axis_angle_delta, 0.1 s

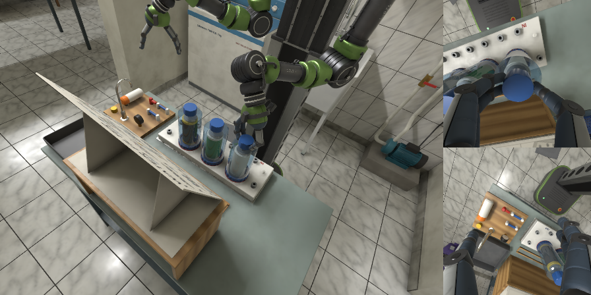R 319 -420 304, 0 0 -100, -61 79 0, 126, tips 0 -75 145, 12 74 146, -12 74 146. L 433 96 227, 0 0 -100, 36 93 0, 40, tips 0 31 145, 12 -26 146, -12 -26 146. Base. Camera 907 275 750, -57 -32 -76, -60 79 12

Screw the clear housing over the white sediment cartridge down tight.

right position: 0.0 0.0 0.0; rotation: -0.70 0.70 0.15 0.1; thumb: 0.0 0.0 0.0; index: 0.0 0.0 0.0; middle: 0.0 0.0 0.0
left position: 0.0 0.0 0.0; rotation: 0.00 -0.01 -1.00 17.6; gripper: 2.5; thumb: 0.0 -1.4 -0.3; index: 0.0 1.1 -0.3; middle: 0.0 1.2 -0.3
base: 0.0 0.0 0.0
